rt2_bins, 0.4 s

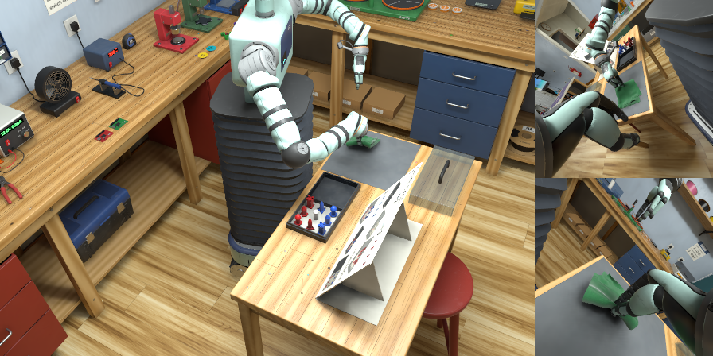R 369 -78 49, 3 11 -99, 25 96 11, 0, tips 12 30 106, 15 41 105, 5 37 55. L 325 160 143, 0 0 -100, -24 97 0, 16, tips 13 -19 105, 12 -59 105, 5 -36 62. Base. Camera 451 -1616 1320, -21 69 -69, 97 23 -6

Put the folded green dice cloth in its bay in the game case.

0 120 82 139 136 125 124 254 128 128 128 128 128 128 128 128 127 128 128 128 128 128 128 206 128 128 128 128 128 128 128 128 128 128 128 128
